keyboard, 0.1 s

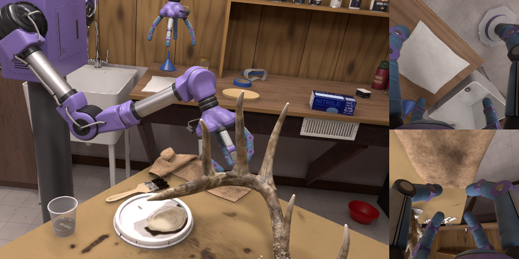R 164 501 901, 46 81 -35, 88 -41 22, 66, tips 0 -43 179, 43 0 179, 0 43 179, -42 0 179. L -87 286 1712, 0 100 0, -10 0 -100, 195, tips 0 110 179, 110 0 179, 0 -110 179, -110 0 179. Camera 583, 4 41 91, 100 -9 0

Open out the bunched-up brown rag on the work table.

R> f13 s1 x1
